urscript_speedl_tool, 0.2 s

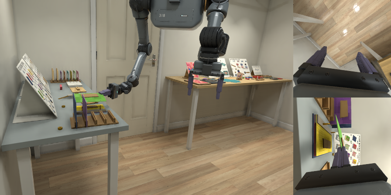R -263 313 1161, -64 4 -77, 9 -99 -13, 1. L 229 169 717, 0 100 0, 95 0 -31, 94. Base. Camera 397, 2 27 96, 100 -6 0

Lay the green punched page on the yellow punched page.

speedl(in_tool([0.021, -0.059, -0.002, 0.08, -0.09, 0.13]), a=5) # right
rq_move(255) # right
speedl(in_tool([0.000, 0.000, 0.000, 0.00, 0.00, 0.00]), a=5) # left
rq_move(0) # left
set_base([0.000, 0.000, 0.00])
